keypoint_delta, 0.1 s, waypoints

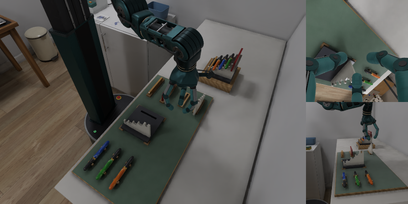R 96 511 400, -8 94 -34, -32 -34 -88, 39, tips 0 -28 152, 24 14 152, -24 14 152. Base. Camera 1526, 0 77 63, 100 0 0

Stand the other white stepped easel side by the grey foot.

R505503507496498499490502510t500501500i500500500m500500500 B500500500
